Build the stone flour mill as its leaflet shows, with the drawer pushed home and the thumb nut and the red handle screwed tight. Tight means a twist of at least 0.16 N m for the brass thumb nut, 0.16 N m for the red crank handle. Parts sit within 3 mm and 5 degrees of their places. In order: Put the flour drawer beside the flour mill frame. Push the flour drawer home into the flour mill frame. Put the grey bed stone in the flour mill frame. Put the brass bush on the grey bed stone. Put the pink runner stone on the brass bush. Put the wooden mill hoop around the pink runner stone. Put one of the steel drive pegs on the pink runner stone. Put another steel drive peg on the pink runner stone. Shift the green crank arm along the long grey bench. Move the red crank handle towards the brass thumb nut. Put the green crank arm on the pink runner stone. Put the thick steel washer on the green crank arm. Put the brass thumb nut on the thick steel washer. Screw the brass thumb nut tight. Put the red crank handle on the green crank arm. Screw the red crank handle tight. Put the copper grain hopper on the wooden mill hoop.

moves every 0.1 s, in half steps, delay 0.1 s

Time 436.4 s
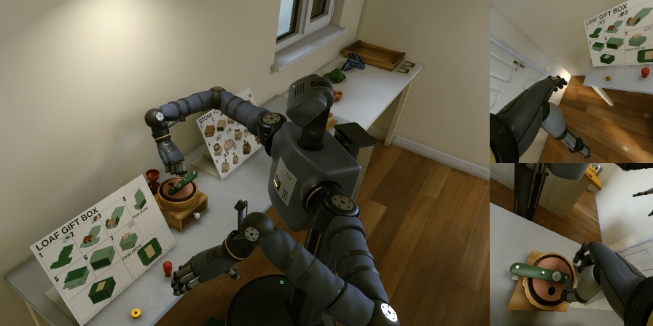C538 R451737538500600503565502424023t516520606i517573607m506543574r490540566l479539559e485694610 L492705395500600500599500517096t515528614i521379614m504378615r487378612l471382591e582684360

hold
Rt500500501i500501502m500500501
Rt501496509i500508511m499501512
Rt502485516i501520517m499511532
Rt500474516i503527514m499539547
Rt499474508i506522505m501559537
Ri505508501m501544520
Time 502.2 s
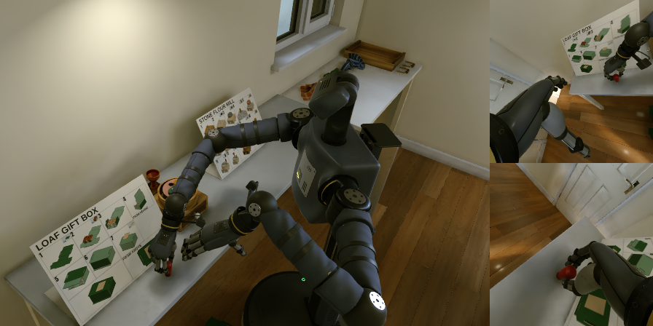C538 R453777460500600501465501406022t515526624i524563626m506563625r490540561l479539555e487710556 L495705417500600500600500500096t515528614i521379614m504378615r487378612l471382591e577684367

R500486500
R500470500r500501498l500501498
R501452502499498502500e491468508
R502436507499494502500
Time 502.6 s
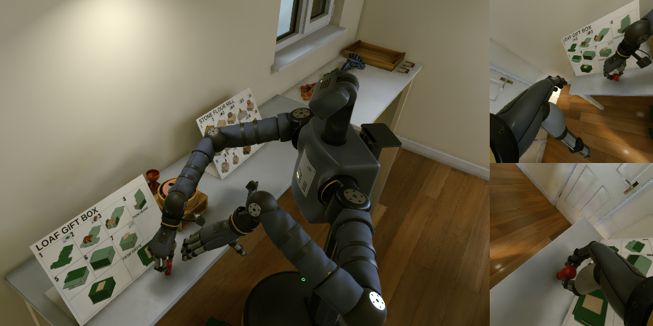C538 R453774460500600501465501406022t515526624i524563626m506563625r491540558l479539553e487709556 L495705417500600500600500500096t515528614i521379614m504378615r487378612l471382591e577684367

R503424526500480500500r499501499l500501499
R504416547501464498500
R507408567501450498500
R509404580501440498500r500501499l500501499
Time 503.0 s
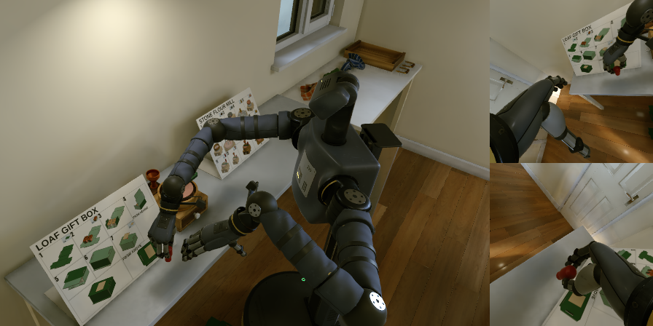C538 R454759465499600501478500402022t515526624i524563626m506563625r490541557l478541552e485701563 L496705417500600500600500500096t515528614i521379614m504378615r487378612l471382591e577684367

R510404589500436500500
R513410594501434498500e504472547
R515426603501432498500e506476544
R512438612501432498500e508482542
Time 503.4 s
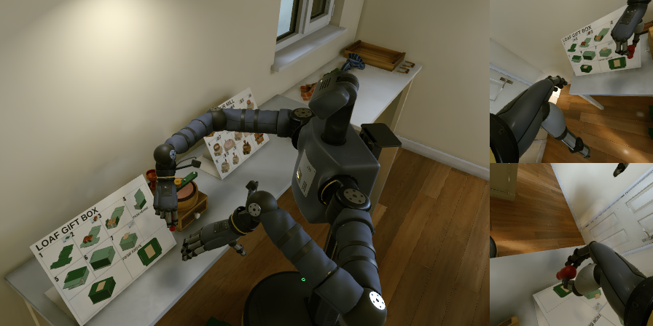C538 R456739483499600500523501403022t515526624i524563626m506563625r490542556l478542551e486696575 L495705417500600500600500500096t515528614i521379614m504378615r487378612l471382591e577684367

R513458621502434499500e511490545
R514474626502436499500e511490545
R515490630502438499500e516496551
R515496630501440498500e518496551
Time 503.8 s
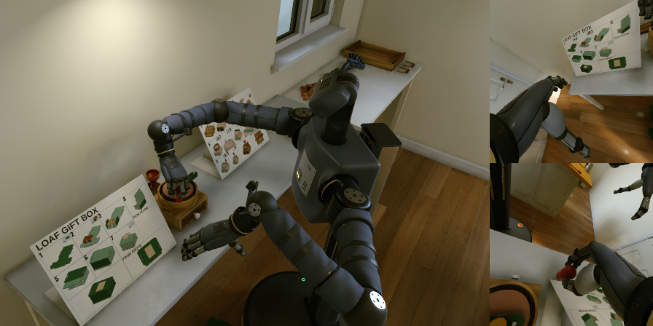C538 R459729508498600500565501424022t515526624i524563626m506563625r490542556l478542551e489693585 L496705417500600500600500500096t515528614i521379614m504378615r487378612l471382591e577684367

R517498631501442498500
R517502631502442499500e520486550
R514504624502444499500e524470551
R511506614502450499500e525458547 Le502496501
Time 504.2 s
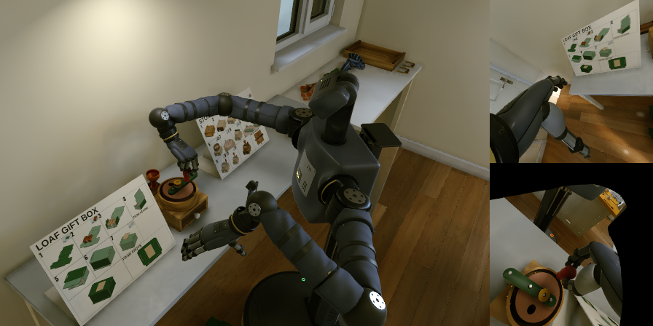C538 R463729535498600499591502458022t515526624i524563626m506563625r490542556l478542551e493692597 L495705417500600500600500500096t515528614i521379614m504378615r487378612l471382591e577684367

R511512593502458499500e524460539
R509518574502468499500e520468529
R504524547502478499500e512480516
R502528528502488499500e508486509
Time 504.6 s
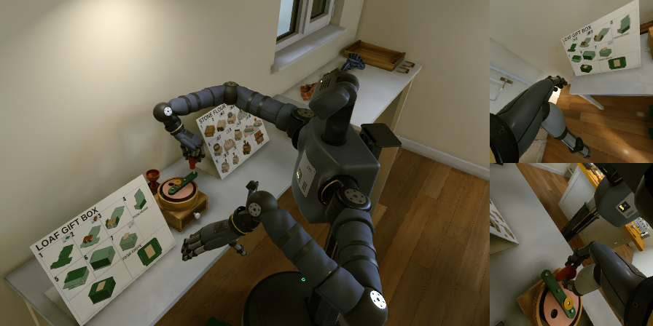C538 R465732557498600499599501490022t515526624i524563626m506563625r490542556l478542551e499683607 L496705417500600500600500500096t515528614i521379614m504378615r487378612l471382591e578684367

R502520513
R501506504500498500500
hold
hold
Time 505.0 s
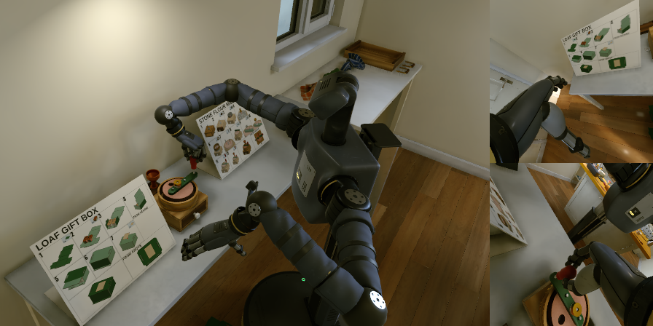C538 R466735559499600500600501494022t515526624i524563626m506563625r490542556l478542551e500682607 L495705417500600500600500500096t515528614i521379614m504378615r487378612l471382591e578684367

Rt502515496i498491497r500501500
hold
hold
R502510501502500501500
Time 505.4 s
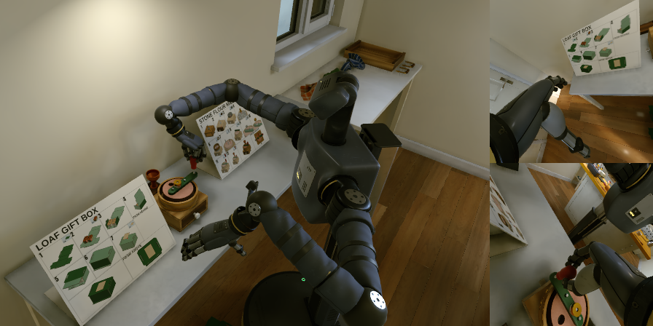C538 R466735559499600500600501494022t515526624i524563625m506563625r490543556l478542551e500682607 L495705417500600500600500500096t515528614i521379614m504378615r487378612l471382591e578684367

R502518499504500501500
R502520499
R501518498
R500516500t501515496m501494498
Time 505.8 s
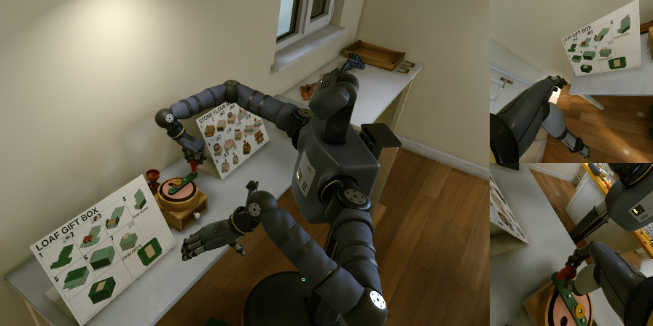C538 R466739559499600502600502494022t515526624i524563625m506563625r490543556l478542551e499684607 L495705417500600500600500500096t515528614i521379614m504378615r487378612l471382591e578684367

R500514500
R502510501
hold
hold
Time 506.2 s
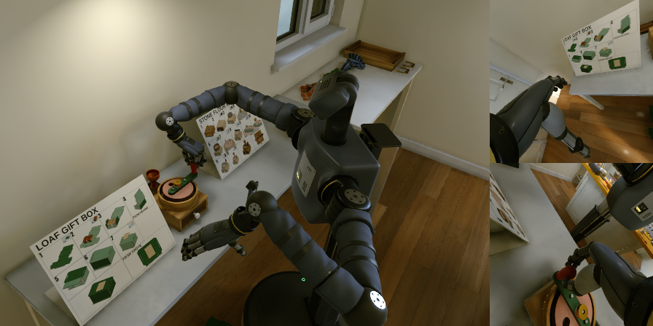C538 R466741559499600501600502494022t515526624i524563625m507563625r490543556l478542551e499685607 L495705417500600500600500500096t515528614i521379614m504378615r487378612l471382591e578684367

R500498500
hold
hold
R500504500
R500510500500504500500
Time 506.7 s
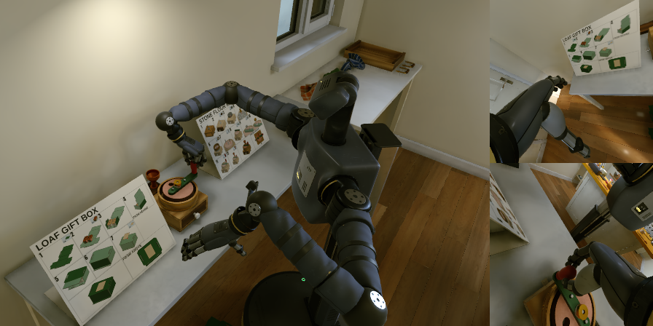C538 R466741559498600501600502494022t515526624i524563625m507563625r490543556l478542551e499685607 L495705417500600500600500500096t515528614i521379614m504378615r487378612l471382591e578684367

R500508500501524498500
R500502500500546500500e514502521
R498502499500574500500
R498502499500596500500e542500553
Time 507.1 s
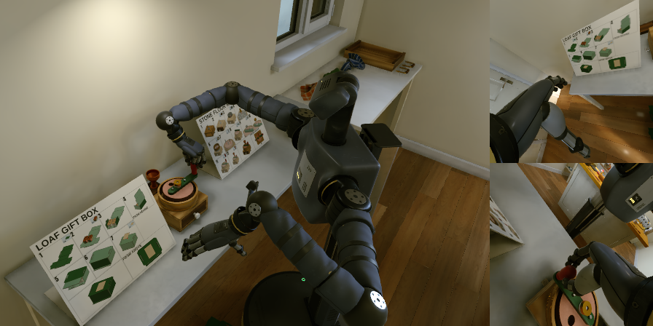C538 R466742559499600502596502471022t515526624i524563625m507563625r490543556l478542551e502686611 L496705417500600500600500500096t515528614i521379614m504378615r487378612l471382591e578684367

R498502499500606500500
R498502499500608500500
R498502499499610502500e574504566
R499502502499610502500
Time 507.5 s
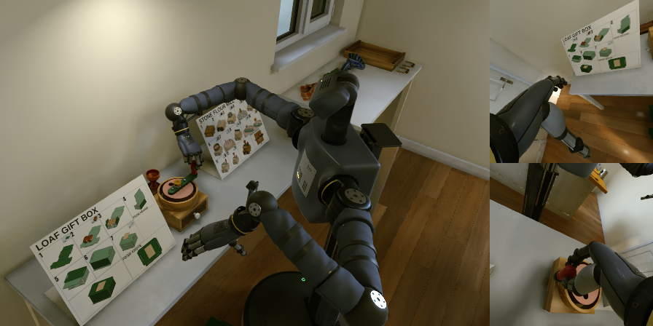C538 R466742559501600503556502417022t515526624i524563625m507563625r490543556l478542551e511686621 L496705417500600500600500500096t515528614i521379614m504378615r487378612l471382591e578684367

R499502502498608501500
R499502502498606499500
R500502500500598500500
R500502500500588500500
